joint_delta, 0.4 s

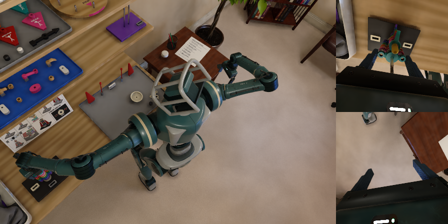R joints 44 137 -68 126 111 -62 90, 169 -517 226, 0 0 -100, 99 -17 0, 110. L joints 36 109 -70 68 -62 68 -29, 197 735 167, 0 0 -100, 25 -97 0, 75. Torso joints 372. Base. Camera -331 508 1553, 31 -36 -88, -54 -83 15

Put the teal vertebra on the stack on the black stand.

L500500500500500499500514 B500500500
